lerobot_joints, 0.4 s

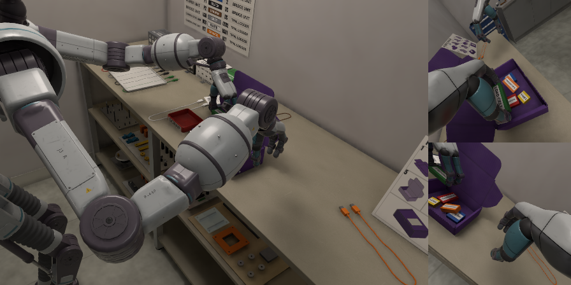R joints 27 69 9 107 72 -71 2, 635 -550 1031, 0 0 -100, 98 21 0, 60, tips 22 18 153, 29 98 155, 6 98 155. L joints 87 8 -61 80 76 -75 -27, 711 -229 992, -1 0 -100, -2 100 0, 81, tips 22 -4 154, 30 -105 155, 6 -106 154. Torso joints 479. Base. Camera -47 -1167 1697, 50 65 -57, 81 -58 6
{"right_j1.pos": 27.0, "right_j2.pos": 69.1, "right_j3.pos": 9.4, "right_j4.pos": 107.4, "right_j5.pos": 72.1, "right_j6.pos": -71.2, "right_j7.pos": 1.8, "right_grip.pos": 50, "right_thumb_x.pos": 21.5, "right_thumb_y.pos": 18.1, "right_thumb_z.pos": 153.3, "right_index_x.pos": 29.4, "right_index_y.pos": 98.0, "right_index_z.pos": 154.9, "right_middle_x.pos": 5.7, "right_middle_y.pos": 98.5, "right_middle_z.pos": 155.0, "left_j1.pos": 87.3, "left_j2.pos": 7.6, "left_j3.pos": -60.8, "left_j4.pos": 80.5, "left_j5.pos": 76.2, "left_j6.pos": -75.4, "left_j7.pos": -26.9, "left_grip.pos": 68, "left_thumb_x.pos": 21.7, "left_thumb_y.pos": -4.2, "left_thumb_z.pos": 153.7, "left_index_x.pos": 30.1, "left_index_y.pos": -105.4, "left_index_z.pos": 155.0, "left_middle_x.pos": 5.9, "left_middle_y.pos": -106.4, "left_middle_z.pos": 154.3, "t1.pos": 479.5, "forward.pos": 0.0, "left.pos": 0.0, "turn_left.pos": 0.0}

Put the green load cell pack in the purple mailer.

{"right_j1.pos": 26.8, "right_j2.pos": 69.0, "right_j3.pos": 9.6, "right_j4.pos": 107.5, "right_j5.pos": 72.1, "right_j6.pos": -71.2, "right_j7.pos": 1.8, "right_grip.pos": 50, "right_thumb_x.pos": 21.5, "right_thumb_y.pos": 17.7, "right_thumb_z.pos": 153.3, "right_index_x.pos": 29.4, "right_index_y.pos": 97.4, "right_index_z.pos": 154.9, "right_middle_x.pos": 5.6, "right_middle_y.pos": 98.3, "right_middle_z.pos": 154.9, "left_j1.pos": 87.4, "left_j2.pos": 3.8, "left_j3.pos": -62.0, "left_j4.pos": 73.8, "left_j5.pos": 75.6, "left_j6.pos": -73.1, "left_j7.pos": -30.9, "left_grip.pos": 56, "left_thumb_x.pos": 22.4, "left_thumb_y.pos": -17.6, "left_thumb_z.pos": 154.0, "left_index_x.pos": 30.0, "left_index_y.pos": -96.6, "left_index_z.pos": 154.9, "left_middle_x.pos": 5.8, "left_middle_y.pos": -101.6, "left_middle_z.pos": 154.5, "t1.pos": 479.8, "forward.pos": -0.1, "left.pos": -0.1, "turn_left.pos": 0.0}
